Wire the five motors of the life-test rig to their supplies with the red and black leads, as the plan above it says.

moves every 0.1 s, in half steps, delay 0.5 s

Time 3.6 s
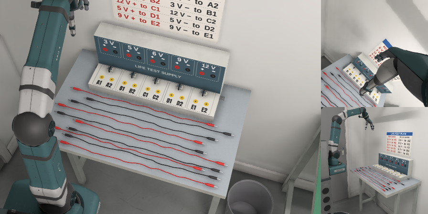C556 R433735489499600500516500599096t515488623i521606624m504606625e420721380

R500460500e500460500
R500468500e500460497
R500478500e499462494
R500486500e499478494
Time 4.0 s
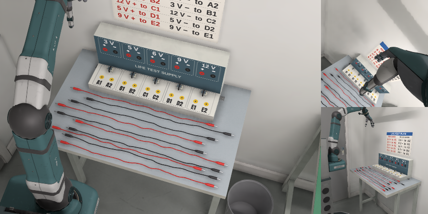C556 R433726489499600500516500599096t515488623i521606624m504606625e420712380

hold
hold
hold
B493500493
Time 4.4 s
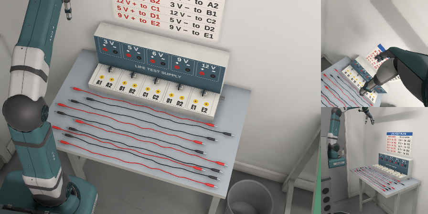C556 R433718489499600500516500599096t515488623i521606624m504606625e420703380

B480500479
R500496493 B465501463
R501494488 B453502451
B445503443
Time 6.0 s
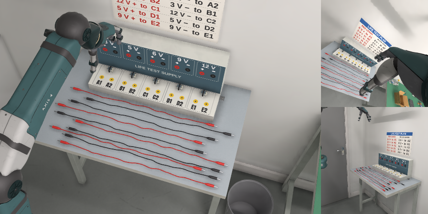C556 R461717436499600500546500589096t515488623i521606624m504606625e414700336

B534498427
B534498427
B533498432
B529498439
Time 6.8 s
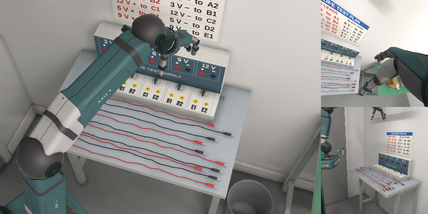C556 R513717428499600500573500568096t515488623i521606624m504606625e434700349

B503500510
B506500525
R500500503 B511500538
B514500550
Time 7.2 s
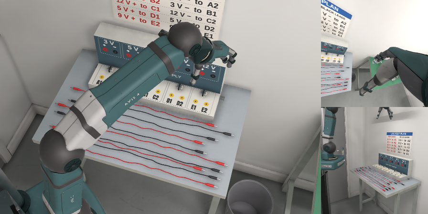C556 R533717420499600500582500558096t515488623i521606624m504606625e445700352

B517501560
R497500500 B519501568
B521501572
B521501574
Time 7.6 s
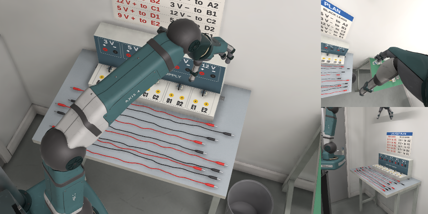C556 R530717426500600501579500561096t515488623i521606624m504606625e446700354

B521501575
B521501574
B519501567
B517501559
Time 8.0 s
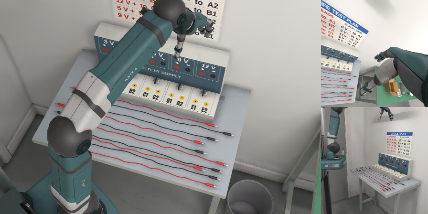C556 R518717449499600501567500575096t515488623i521606624m504606625e448700362

B514501549
B511500537
B507500523
R501500498 B503500511
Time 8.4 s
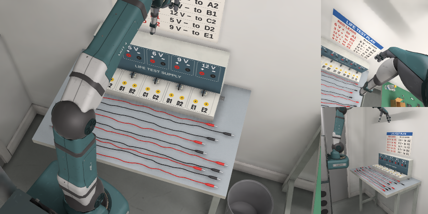C556 R498717473499600500548500588096t515488623i521606624m504606625e449700373

R504500498
hold
R500498500
hold
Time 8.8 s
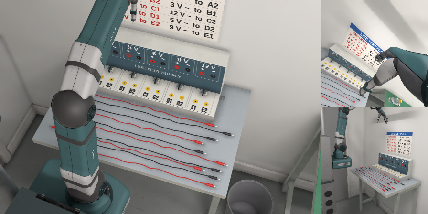C556 R483717486499600500536500593096t515488623i521606624m504606625e448700380

hold
hold
hold
Ri498500500m500488501
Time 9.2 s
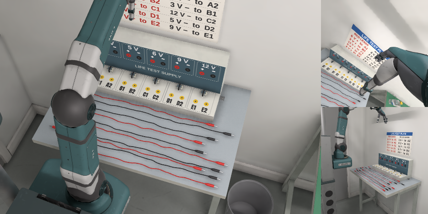C556 R482717486499600500535500594096t515488623i521606624m504606625e448700381

Ri496500500m500457488
Ri495500500m501442464
Rm502456455
Ri498500500m502480466
Rm501495485
Rm500498493
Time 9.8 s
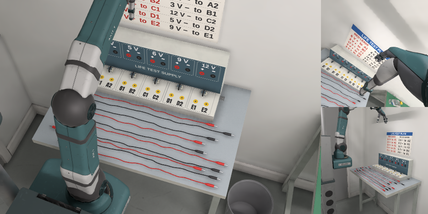C556 R482717486499600500535500594096t515488623i521606624m504604626e448700381

Rm500500495
R504508498t500510501i500490501
R509522494500502500500t500512501i500489501
R517540491501504498500t500513501i500487500
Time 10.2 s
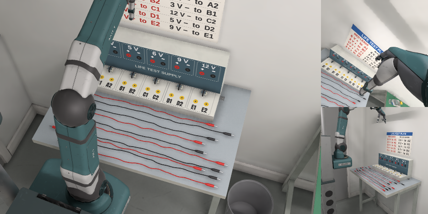C556 R482717486499600500535500594072t515488623i516604624m506545583e448700381

R527558485501504498500t500510497i499487490
R535576481501504496500t500511490i500486484
R540590480501506496500t501513483i501489484
R544596478501508496500i501490491
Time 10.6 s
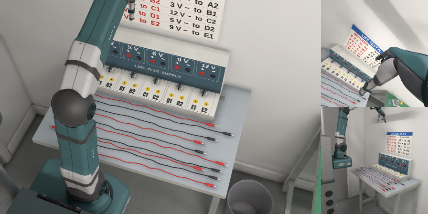C556 R482718486499600500535500594068t515490624i516603625m506544575e448700381

R544596476501506496500t500511491i501490497
R544594476501506496500t500511497i501489500
R544596476501508496500t501510499i501495500
R543594477501506496500t501507499i500498500
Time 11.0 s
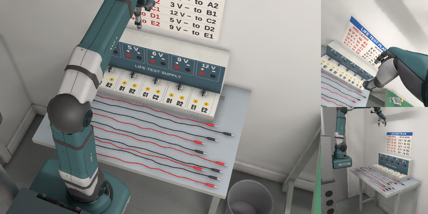C556 R487730483501600501538499592041t515507621i515582616m506544575e446699375

R541594476501506496500t500500499i501497499m500500499
R541594476501508496500t499496500i500498500m500499500
R542594474501508496500t500501500i500498500m500499500
R543594473499506494500m500500501
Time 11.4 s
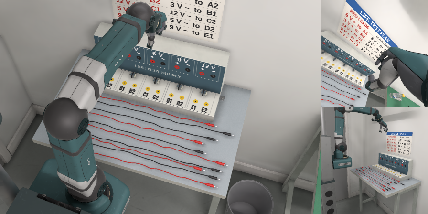C556 R496751479504600501543497590021t516521607i517569608m506544574e445699372

R542594474499506494500t501504500m500501500
R541596476501506496500t501504498i501495498m500501499
R541598476500508497500t500502500i500499500m500501500
R544598476498508496500t500503499i500496499m500500499
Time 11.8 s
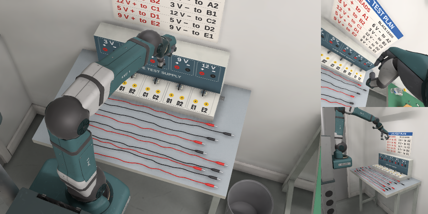C556 R505771474507600502547495588015t517525606i518566607m506543574e446699373

R544596478499506494500t500499501i499502501m500500501
R544594478499506494500i500502501
R544594476499506494500
R545590474499506494500
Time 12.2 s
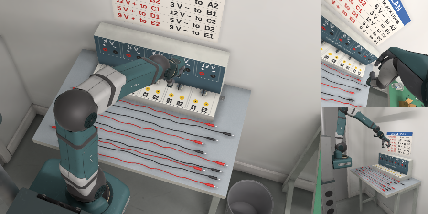C556 R513792469510599501551494586011t517528606i518564607m506544574e450700379

R541584476501506496500
R534572478501506496500
R527560481
R519546485500504497500
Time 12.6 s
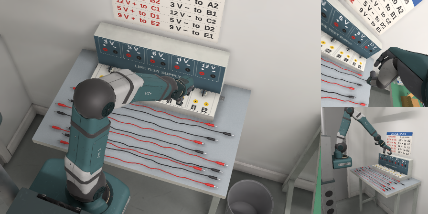C556 R522813464513599500555493583010t517529606i518564608m506544574e460703389

R514530491
R508516496
R503508500
hold
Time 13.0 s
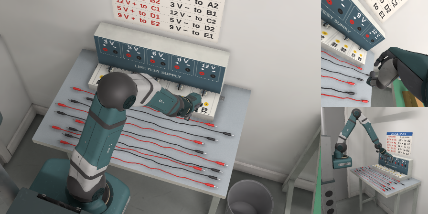C556 R531831459516599499559492580011t517529606i518565608m506544575e472709398

hold
hold
hold
R508510489500502500500
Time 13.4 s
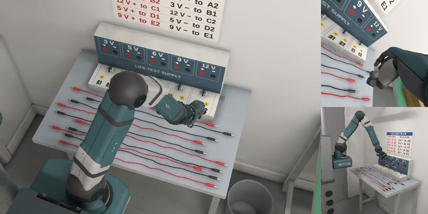C556 R534839457517599498560491579011t517529606i518565608m506544575e478713402

R520524477497506500500
R534538465496508502500
R545550454494510501500
R552560442494512501500
R556564437494514501500
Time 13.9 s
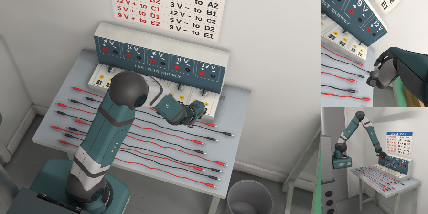C556 R534839457517599498560491579011t517529606i518565608m506544575e478713402

R557568435493512500500
R556568437493512500500
R546568442494512501500
R538566451496510502500
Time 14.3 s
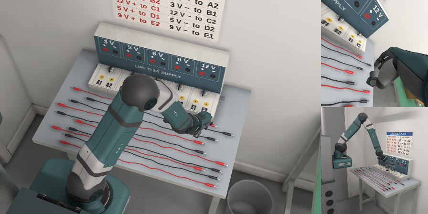C556 R542849448516599494566494575011t517529606i518565608m506544575e485718403

R527560468497506500500
R517550481
R507536490
R502524497500500500500
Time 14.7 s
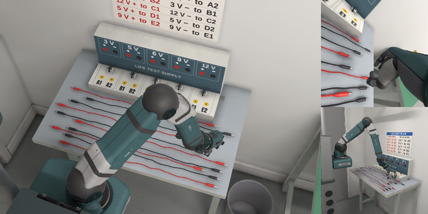C556 R553863435514598488572498569011t517529606i518565608m506544575e498728403

R500512497
hold
hold
hold
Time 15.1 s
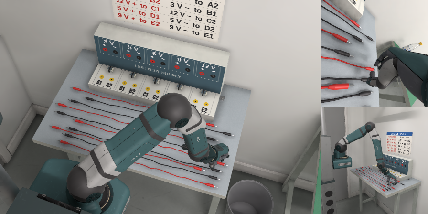C556 R558875429513598486575500566011t517529606i518565608m506544575e508738403

hold
R499490502t499490501i498512500
R497478500t497484508i497521512
R496468495497496500500t498478515i497530517
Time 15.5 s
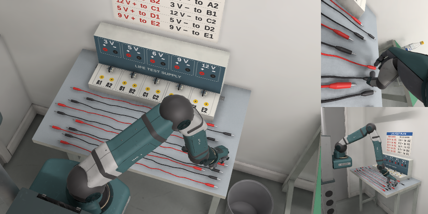C556 R558878429513598485575500566011t517529606i518565608m506544575e509741403

R493464487492492501500t498470515i499530512
R486470479486486502500t500474508
R479478471482482504500t501485501i501507499
R475482466479480504500t501494499
R477484465480480503500t500498500
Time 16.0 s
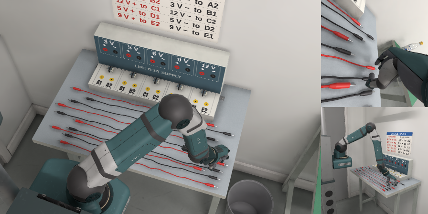C556 R557875429513598486575500566025t516520609i516576612m506544575e508739403

R479494469482482504500
R482508474484484505500
R491520483490490503500
R496528492
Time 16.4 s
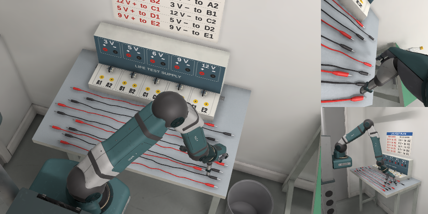C556 R554869424513597477569508572070t515490624i515605624m506544575e504732400

R500526497
R500520500
R500518500
R502518501
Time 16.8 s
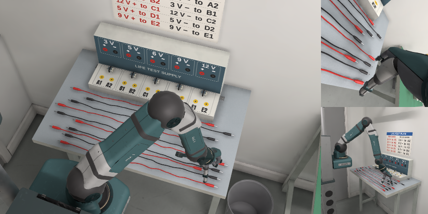C556 R549868417514593466556520580071t515488623i515603625m506544575e503730398

R504510511
R505502519500500503500
R506500525500500503500
R506500525502500501500
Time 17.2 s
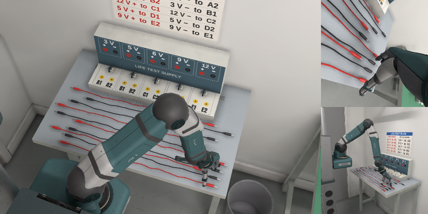C556 R549873416514593466556521580071t515488623i515603625m506544575e505733399

R503496515502500501500
R500490503
R500472500
R500458500
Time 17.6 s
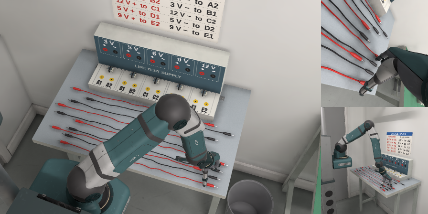C556 R550875418514593466556521580071t515488623i515603625m506544575e506735400

R500452500
R500456500
R501474498
R501492498
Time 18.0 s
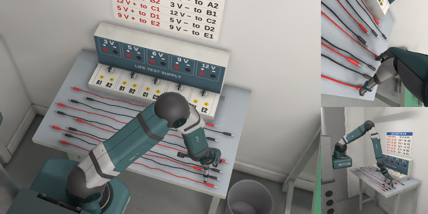C556 R551875422513593467556521580071t515488623i515603625m506544575e506735401

hold
hold
hold
R507510510504502495500t500506502i500495501
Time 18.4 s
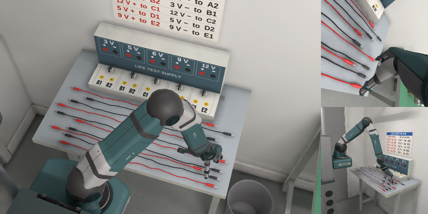C556 R551865422513593467556521580071t515488623i515603625m506544575e501728399

R515524519509504492500t500513502i500488501
R522538527511504488500t500513501i500489500
R527544531514504485500t500509499
R525540529514504485500t500506496i500493489
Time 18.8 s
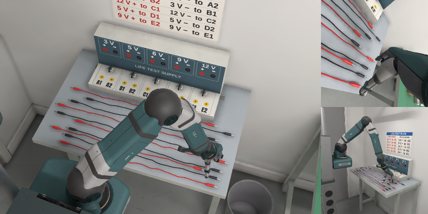C556 R551864421513593467556521580071t515488623i515603625m506544575e500727398

R521534526511504488500t500508490i501489482
R514524518509504492500t500512483i501490484
R509516512506502495500i501491491
R504508508t500511491i501490498
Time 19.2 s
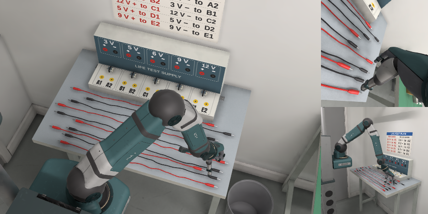C556 R554869425517594471559514580053t516500625i515591626m506544575e503732401

R500504503501500498500t501510497i501489500
Rt501510499i500495500
Rt501507500i500498500
Rt500500499i501496498m500500499
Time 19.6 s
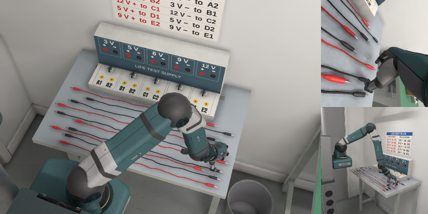C556 R559876431524595478562502579035t516511615i516578610m506544575e508740404

Rt500497500i500497500m500499500
Rt500501500m500499500
Ri500500501m500500501
Rt501504500m500501500
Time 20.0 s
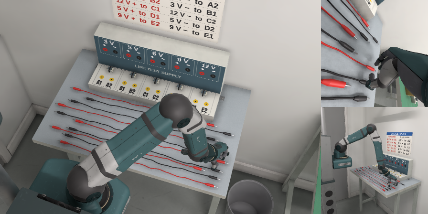C556 R560877431525595480562500579017t517523607i517567608m506544575e509742405

R500496500t501500500i500499500
R500490500t501492510i498507510
R498480499t500477518i497527518
R495472494499500502500t499465515i497538513
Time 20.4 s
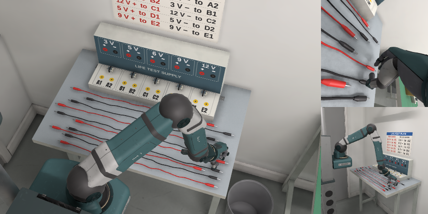C556 R560877431525595480562500579015t517524607i517565608m506543574e509742405

R490466487495498504500t500471506i500528504
R483468477490496507500t497483499
R477476467487494510500t498493498i501505499
R473480462486494512500
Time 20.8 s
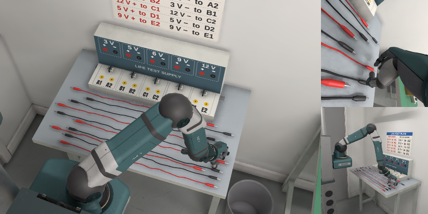C556 R560876432526595480562500579015t518526609i517566611m506544574e508741405

R473484462486494512500
R475496466487494510500
R482512474490496510500
R492524484
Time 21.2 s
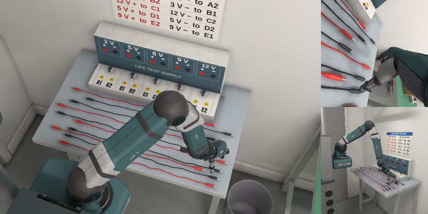C556 R557870429523594476561505579068t517491624i515603624m506544574e505734402

R498528493
R498524499
R500518500
R500518500
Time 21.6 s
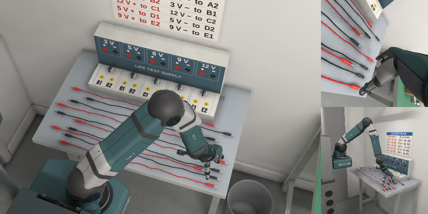C556 R551867421517593468556517581072t515488623i515606624m506544574e502729399

R502516501
R503510510
R504504518500500503500
R505500524
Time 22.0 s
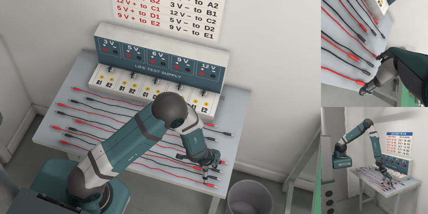C556 R550872419515593466555521581072t515488623i515606624m506544574e505732399

R505498524502500501500
R503496515502502501500
R501488506
R500470500500500500500
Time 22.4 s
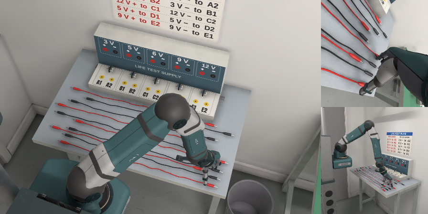C556 R550875419515593466555521581072t515488623i515606624m506544574e506735400

R500454500
R500452500
R498458499
R498476499
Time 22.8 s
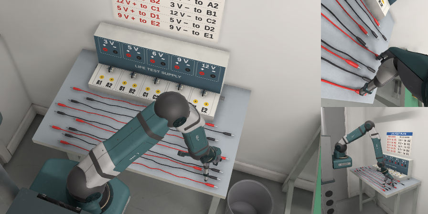C556 R551875424513594467555521581072t515488623i515606624m506544574e506736402

hold
hold
hold
R502502501t500502501i500499501
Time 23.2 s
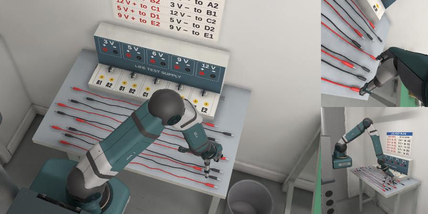C556 R551867424513594467555521581072t515488623i515606624m506544574e502729400

R507512508504500495500t500515501i500489502
R512524517507502490500t500517499i500489502
R522536527511504488500i500489500
R527542533514504485500t500509493
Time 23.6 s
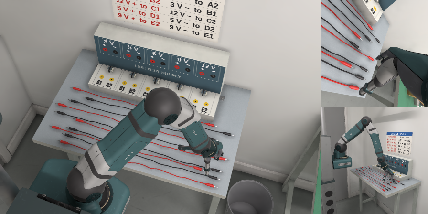C556 R551864424513594467555521581072t515488623i515606624m506544574e500727399

R526540532514502485500t500511486i500498498
R522534527511502486500t501510486i500493488
R515526519508502489500t501510489i501488482
R509518514505500494500t501510495i501490484
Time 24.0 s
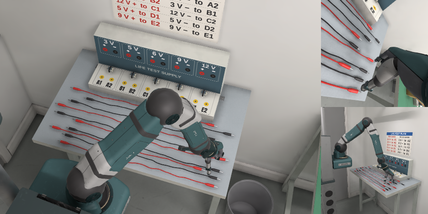C556 R553866425516594469556517581054t515500624i515594627m506544574e502730400

R504508508502500497500i501491492
Ri501490498
Rt501504500i501494500
R500500500t500501499i501497498m500500499
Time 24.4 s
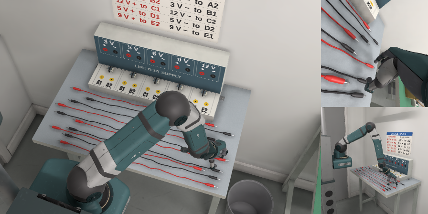C556 R559875432525594477559504581036t516515611i515587624m506544574e507739405

Rt500498500i501496500m500499500
Rt500501500i500495500
Rm500500501
Rt500504500
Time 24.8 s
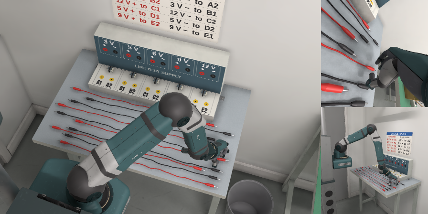C556 R560877434527594480559500581020t517524606i517572608m506544574e508742406

R500502500t500502499i500497499m500501500
R504512501502502501500t500502500i500500501
R509522504t501504499i501495499m500500499
R506526505t501501501i500501501m500499500
